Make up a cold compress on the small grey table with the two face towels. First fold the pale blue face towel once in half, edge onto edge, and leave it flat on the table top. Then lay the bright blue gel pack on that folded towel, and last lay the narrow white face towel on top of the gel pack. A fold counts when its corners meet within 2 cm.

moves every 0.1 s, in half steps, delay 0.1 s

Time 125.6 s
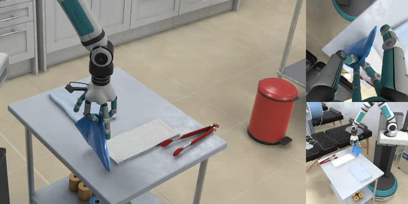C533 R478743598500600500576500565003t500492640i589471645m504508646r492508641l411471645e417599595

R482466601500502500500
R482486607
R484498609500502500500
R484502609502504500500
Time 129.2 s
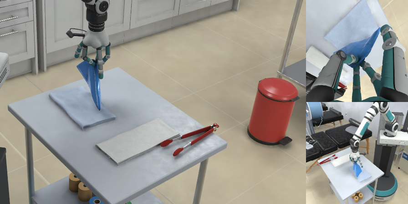C533 R467742680500600500580500560003t500492640i589471645m504508646r492508641l411471645e414607631

hold
hold
hold
hold
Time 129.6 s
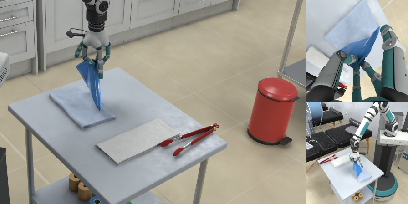C533 R467742680500600500580500560003t500492640i589471645m504508646r492508641l411471645e414607631

hold
R498510498
R498526496
R496544496
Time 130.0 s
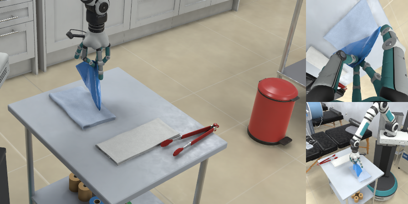C533 R467745680500600499580500560003t500492640i589471645m504508646r492508641l411471645e415609633

R495554493502500500500
R485558489
R480556482
R470550477500498500500
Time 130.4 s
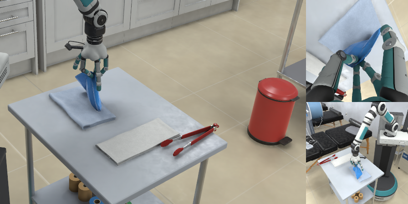C533 R465758678500600500580500560003t500492640i589471645m504508646r492508641l411471645e419614636

R464546473
R461542468t500511493r507494495
R459540466
R463536470
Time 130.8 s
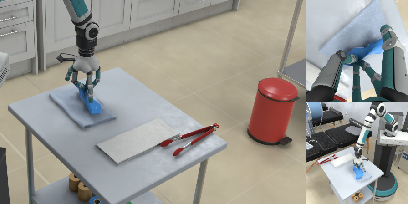C533 R457768672500600500580500560002t500491641i589471645m503508645r493506641l411471645e421616638

R468536475t500513492m491483487
R474534479
R481532484
R487524489r507494495
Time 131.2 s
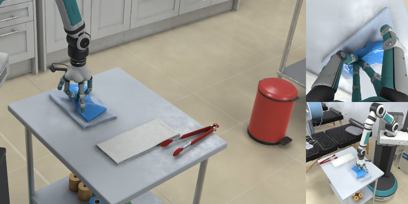C533 R451776668500600500580500560002t500490643i589471645m503507645r493506641l411471645e422619640

R491518491t500515490
R495508493
R498502496
hold
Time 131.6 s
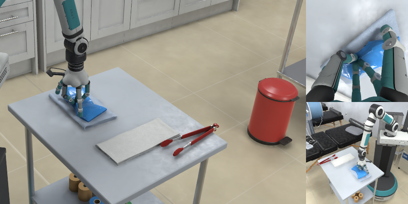C533 R450778667500600500580500560001t500488644i589471645m503506644r493504640l411471645e423621641

hold
hold
hold
hold
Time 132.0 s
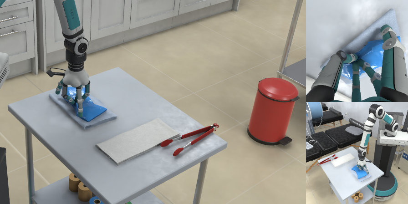C533 R450778667500600500580500560001t500488644i589471645m503506644r493504640l411471645e423621641

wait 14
R496496496t500514490i502499499m492487490r505498497l498500500
R494494495t500501497i510497494m501500498r499507502l490497495
R493492493t500483502i513496492m510513502r490519506l485496492
R493492493t500477503i521493486m519524504r490519506l483494489
R495492493t500478502m517520501r487521505l485495489
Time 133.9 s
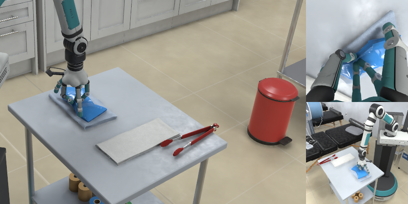C533 R449777667500600500580500560019t500480645i598468640m507512645r489514643l400468640e422620641

R495492493t500488501m512514501r492512502l490496491
R495492493t500496500i504499496m504505499
R492492495t500501500l497499497
R492492495i503499497
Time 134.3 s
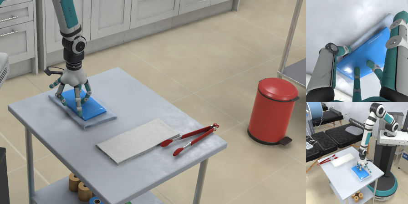C533 R448776666500600500580500560056t500463647i611464631m521529647r479529647l389463630e421618640

R493492493
R495492493
R495492493
hold
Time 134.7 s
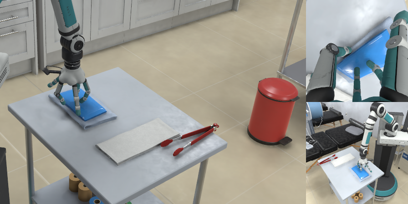C533 R447775665500600500580500560056t500464647i611464631m521529646r479529647l387463629e420617639

hold
hold
hold
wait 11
R500480498t500502500i501499499m499499500r501498500
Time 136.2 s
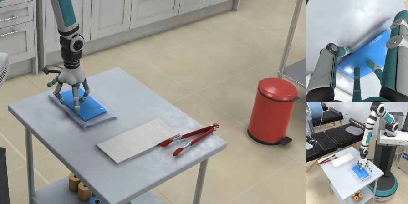C533 R446774664500600500580500560056t500464647i611464630m521529646r479529647l387463629e420617639

R502462496t500505500m497497500r503496500
R509450485
R521448470t500504499i501500499m498498499r502497499l501500501
R541458448t500510496i498501502m495492497r506492497l504502504
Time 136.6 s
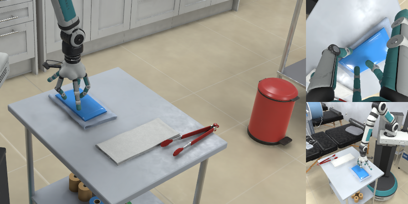C533 R449765662500600500580500560047t500469646i612463630m518526646r481526647l387463629e417610633

R555474429500498500500t500501500i501500499m501500500r501500500l500501500
R564488418t500504499i500501500m499497500r502497499l501501501
R566496418500498498500t500495502i502500498m502502502r498503501l498499498
R564500418498498498500i503499497
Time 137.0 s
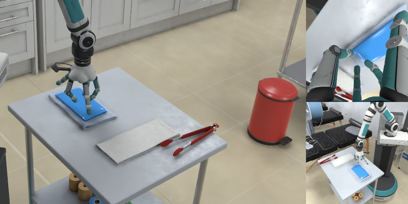C533 R461762645500600501579500561040t500473645i610465632m517524646r483523646l389464630e422608622

R564500418498496500500
R564498418r499501501
R564500420500498498500
R562508420498498498500
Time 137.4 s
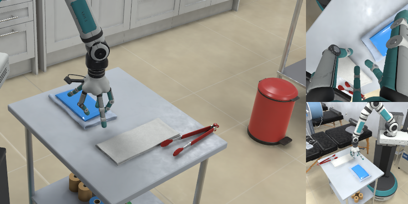C533 R475762627500600501578500563045t500469646i612464630m518524647r482525647l388463629e429610612

R562518421498498500500
R557536427498498500500
R552550435500498498500
R539552451
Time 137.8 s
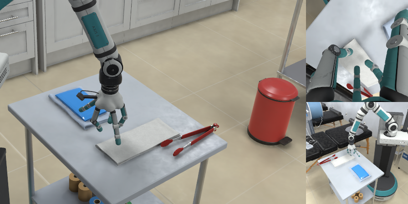C533 R487769611499600501576500564045t500469646i612464630m518525647r482525647l388463629e439618603

R525546466
R514534479
R507522489
R503510494
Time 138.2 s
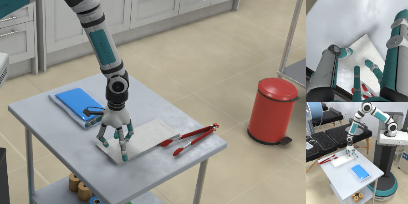C533 R491778606500600501576500564045t500469646i612464630m518525647r482525647l388463629e445624601

hold
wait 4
R498498502
hold
hold
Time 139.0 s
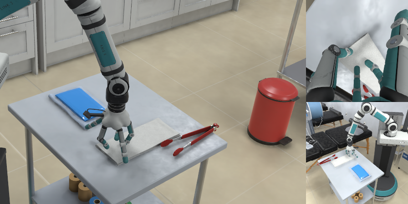C533 R492778606500600501576500564045t500469646i612464630m518525647r482525647l388463629e445625601

hold
R500502502
R500506502
R500508502
R500510502498498500500
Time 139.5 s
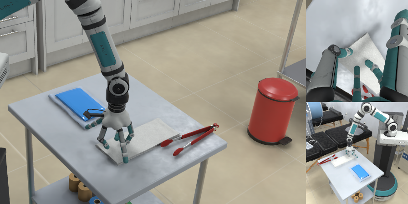C533 R492779606500600501576500564045t500469646i612464630m518525647r482525647l388463629e445626601

R500510502
R502510502
R502510502
R500510502
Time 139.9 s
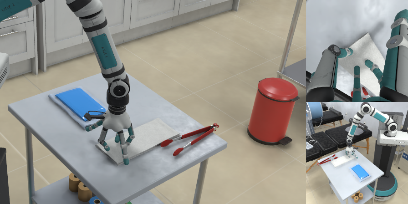C533 R493781606500600500576500565045t500469646i612464630m518525647r482525647l388463629e447628601

R500510502
R500510502
R500508502
R498508500
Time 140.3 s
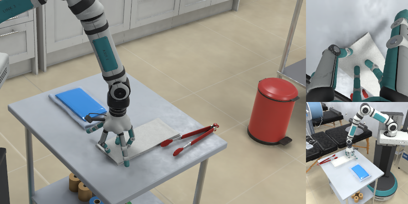C533 R493784607500600500576500565045t500469646i612464630m518524647r482525647l388463629e448630602

R498510500m500501500
R498498500
hold
Rt500499501
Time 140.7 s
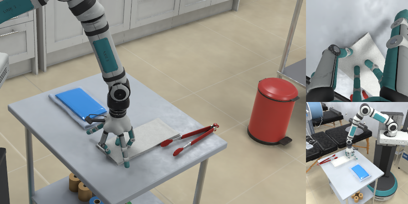C533 R493784607500600500576500565045t500469646i612464630m518524646r482525646l388463629e448630602

Rr500501500
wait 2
Rt500501500i501500499r500499500
Rt500505500m498497500r503496500
R500502502t500505500
Rt500505500m497496500
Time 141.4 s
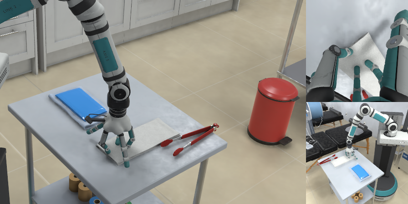C533 R493784607500600500576500565042t500472647i611464631m517524646r483523647l388463629e448630602

R498502500t500505500m497497500r503496500
R498504500t500505500m497497500r503496500
Rt500505500m497497500
Rt500505500m497496500r503496500
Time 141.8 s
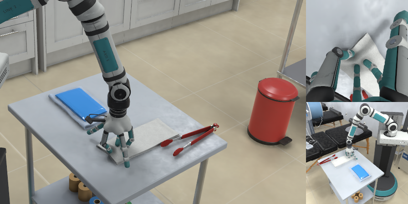C533 R493784607500600500576500565031t500478647i611464631m515520646r486519647l388463629e448630602

Rt500505500r503496500
Rt500505500m497496500r503496500
Rt500505500m497496500r503496500
Rt500505500m497496500r503496500
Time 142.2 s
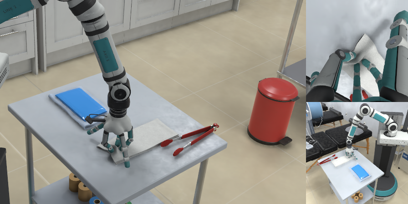C533 R493784607500600500576500565021t500484647i611464631m513517647r488516647l388463629e448630602

Rt500505500m497496500r503496500
Rt500505500m496496500r504496500
Rt500505500m496496500r504495500
Rt500506499m496495499r504495499
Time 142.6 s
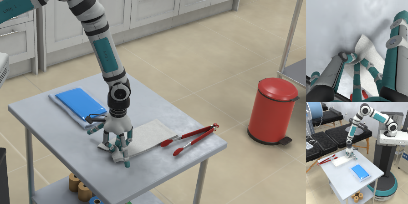C533 R493784607500600500576500565014t500488647i611464631m511514648r490513648l388463629e448630602

Rt500502499m495494499r502498499
Rt500511494i501500499m492491494r508490494l502501502
R496504500t500521486i498500502m487483487r514483487l505502505
Rt500529478i495501504m483478480r519477480l506502505
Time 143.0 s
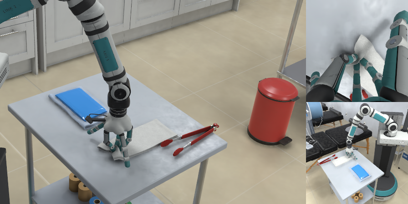C533 R493784607500600500576500565009t500491647i611464631m509511648r490510648l388464630e448630602

Ri493502506l506502505
Ri493502505l506502505
R498504500i494502505m484480482l506502505
Ri495502504l506502504
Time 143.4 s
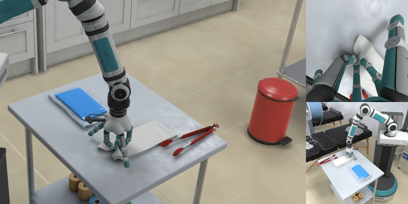C533 R493784607500600500576500565006t500493646i603466637m509510647r491509647l395466636e448630602

R498504502i494502504l506502504
Ri498501502l504501503
R500504502l506502504
Ri499500501l505501503
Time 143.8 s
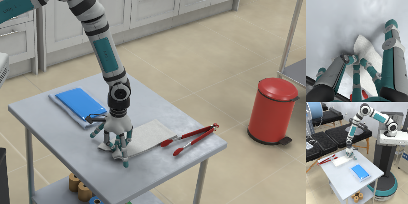C533 R494784607500600500576500565006t500493646i598468641m509509647r491509647l401468640e448630602

R500504502i499500501l501500500
R500504502i499500500l500500499
R502504504i501500499l501501500
Rl504501502
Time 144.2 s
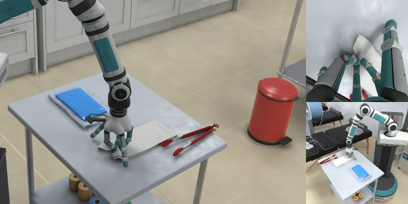C533 R494784607500600500576500565006t500493646i597468642m509509647r491509647l404469642e448631602

Rl505502503
R500504502l505502502
R502504502
R502504504
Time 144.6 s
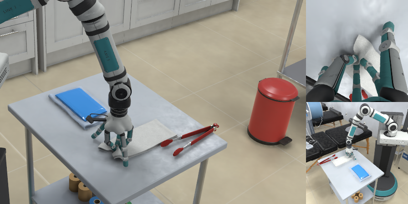C533 R494784608500600500576500565006t500493646i595469643m509509647r491509647l410471645e448631602

hold
hold
hold
R502484504
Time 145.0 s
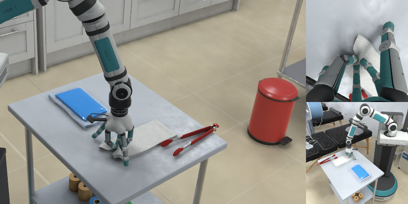C533 R494784608500600500576500565006t500493646i595469643m509509647r491509647l411471645e448631603

R505466507
R509446509
R513430511
R518412518
